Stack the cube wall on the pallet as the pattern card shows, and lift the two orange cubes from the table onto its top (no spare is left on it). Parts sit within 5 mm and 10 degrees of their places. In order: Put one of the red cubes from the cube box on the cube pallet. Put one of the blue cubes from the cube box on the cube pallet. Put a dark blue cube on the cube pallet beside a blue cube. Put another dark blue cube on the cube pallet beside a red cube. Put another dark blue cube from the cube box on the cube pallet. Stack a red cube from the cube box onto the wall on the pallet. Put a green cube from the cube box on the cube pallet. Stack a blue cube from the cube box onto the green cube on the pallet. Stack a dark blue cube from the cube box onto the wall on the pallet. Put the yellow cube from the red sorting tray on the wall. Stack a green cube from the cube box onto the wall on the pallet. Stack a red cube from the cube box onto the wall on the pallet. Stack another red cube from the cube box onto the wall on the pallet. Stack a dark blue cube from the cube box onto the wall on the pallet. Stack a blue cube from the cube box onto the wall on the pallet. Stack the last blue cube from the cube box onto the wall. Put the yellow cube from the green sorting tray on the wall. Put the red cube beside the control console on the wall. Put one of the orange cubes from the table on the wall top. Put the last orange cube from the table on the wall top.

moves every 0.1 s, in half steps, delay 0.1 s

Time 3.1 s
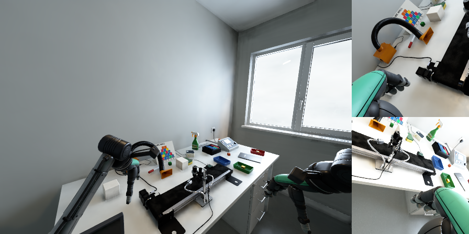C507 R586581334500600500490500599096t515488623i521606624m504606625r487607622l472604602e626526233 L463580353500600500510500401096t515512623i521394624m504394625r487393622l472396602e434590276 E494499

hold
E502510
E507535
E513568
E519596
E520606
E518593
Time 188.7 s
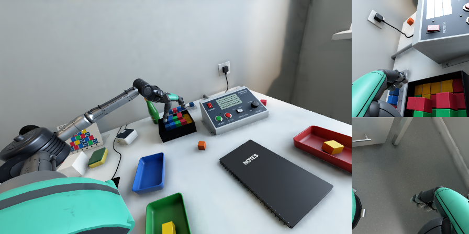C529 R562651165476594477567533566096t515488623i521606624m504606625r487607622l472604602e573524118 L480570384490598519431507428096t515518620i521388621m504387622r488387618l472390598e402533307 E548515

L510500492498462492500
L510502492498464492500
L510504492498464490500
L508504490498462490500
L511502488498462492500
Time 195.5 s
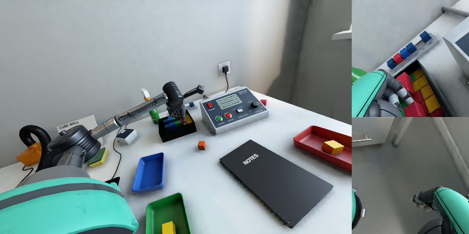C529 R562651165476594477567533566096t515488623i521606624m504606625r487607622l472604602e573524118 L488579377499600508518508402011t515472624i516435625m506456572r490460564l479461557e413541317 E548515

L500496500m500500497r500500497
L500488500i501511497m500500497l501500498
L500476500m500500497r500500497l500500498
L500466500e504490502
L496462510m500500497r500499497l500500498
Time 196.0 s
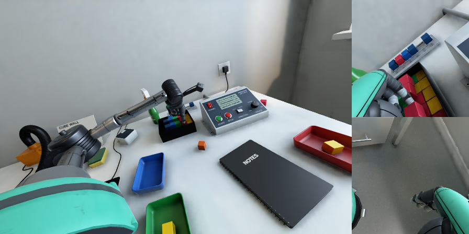C529 R562651165476594477567533566096t515488623i521606624m504606625r487607622l472604602e574525118 L488575377499600508518508402011t515472624i515435625m507456567r490460560l479461554e414541317 E548515

L489460524
L480474543m500500497r500499498l500499498
L475486565
L471498577
L468500581m500499498r500499499l500499499
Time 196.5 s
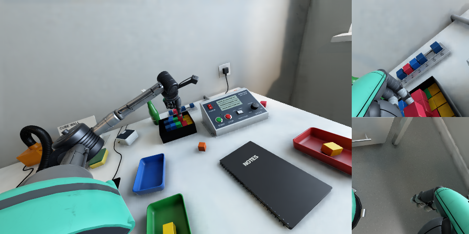C528 R562652165476594477567533566096t515488623i521606624m504606625r487607622l472604602e574526118 L484571390499600508518508402011t515472624i515436625m507456564r490459557l479460552e416542319 E548515

L466498581
L462498580
L462498580t502488497r499499499l500499499e523502515
L462498582502498500500
L468500581
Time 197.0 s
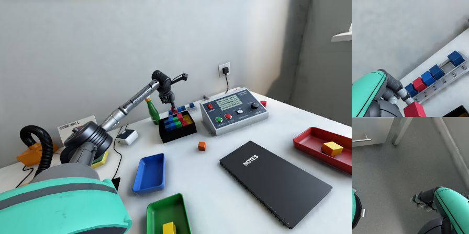C529 R562651165476594477567533566096t515488623i521606624m504606625r487607622l472604602e574525118 L476570410499600507518507402011t515472624i515435625m507455562r490458556l478458551e423542322 E548515

L477502573
L481502565
L483498561
L484502555
L488510544
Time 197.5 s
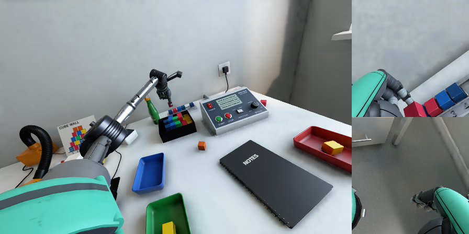C529 R562651165476594477567533566096t515488623i521606624m504606625r487607622l472604602e574525118 L471570425499600507519507402011t516472624i515435625m507455562r490458556l478458551e432543326 E548515

L491518528
L493524512
L496526502
L500524500
L502518500
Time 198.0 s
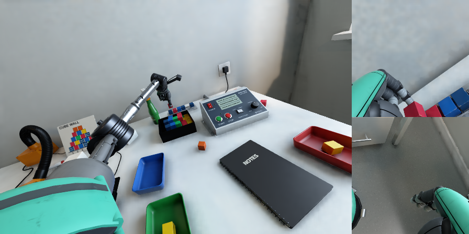C529 R562651165476594477567533566096t515488623i521606624m504606625r487607622l472604602e574525118 L470576430499600508519508402011t516472624i515435625m507455562r490458556l478458551e437544327 E548515

L502514500
L500508500
Lt500488497r500499500
hold
hold
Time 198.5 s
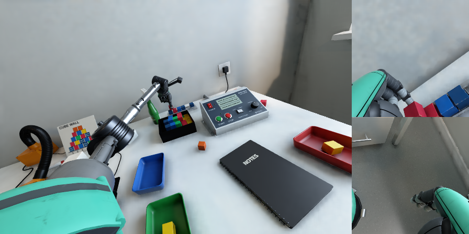C529 R562651165476594477567533566096t515488623i521606624m504606625r487607622l472604602e574525118 L470578430499600508519508402011t515471624i515435625m507455562r490457556l478458551e437545327 E548515

L502502498498502500500
L504506498496504500500
L504508498
L502508500
L500508500
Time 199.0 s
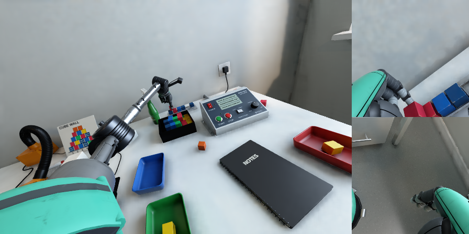C529 R562651165476594477567533566096t515488623i521606624m504606625r487607622l472604602e573525118 L471579430499600506517506402011t515471624i515435625m507455562r490457556l478458551e437545327 E548515

L500506500
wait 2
Lt501492498i502509498
Lt500497499i500503499
Lt500501500i500499500
Lt500501500i500499500
Lt500502500i500498500
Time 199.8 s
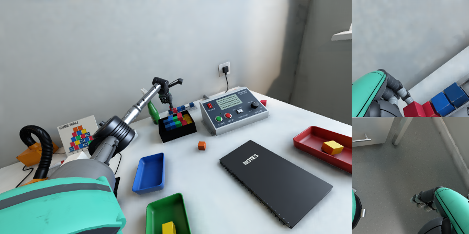C529 R562651165476594477567533566096t515488623i521606624m504606625r487607622l472604602e574525118 L471580430499600506517506402013t515473624i515434625m507455562r490457556l478458551e437546327 E548515

Lt500502500i500498500
Lt500503500i500497500
Lt500503500i500498500m500501502r500501502l500501501
Lm500501506r500502504l500502504
L500492500i500499500r500501503l501502506
L498482498m500500506r500501506l501500504
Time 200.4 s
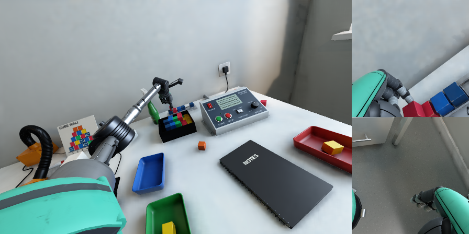C529 R562651165476594477567533566096t515488623i521606624m504606625r487607622l472604602e574525118 L471580430499600506517506402018t514476624i515431625m507456566r490459559l478460553e437546327 E548515

L500466498t501501500m500500506l501500502
L502456494m500500506r500500504l500500502
L507456478500502498500m500501503r500500502e478484495
L508466458500502496500m500500502r500500502
L509482440502500494500l500500502
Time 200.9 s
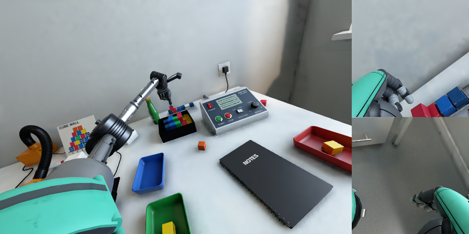C529 R561651165476594477567533566096t515488623i521606624m504606625r487607622l472604602e573525118 L471571426500600507516507402019t515477624i515430625m507457574r490459564l478460557e433543326 E548515

L511494430502500492500
L516500421502500492500r500501501
L518496419500502492500l501501501
L518496419500502492500
L515496423500502490500
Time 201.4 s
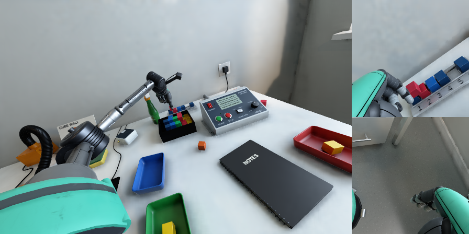C529 R562651165476594477567533566096t515488623i521606624m504606625r487607622l472604602e573525118 L475570407506599510516509402019t515477624i515430625m507457574r490460566l479461560e416541319 E548515

L515498423500500490500
L515500425500500492500
L517502423500502492500
L517502425500502492500
L517504431500500492500
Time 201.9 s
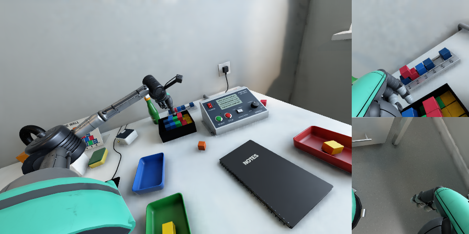C529 R562651165476594477567533566096t515488623i521606624m504606625r487607622l472604602e573525118 L478570388513598511516509402019t515477624i515430625m507457574r490460566l479461560e405535310 E548515

L517508441
L514512455
L510514464498502498500
L505510474
L503506482
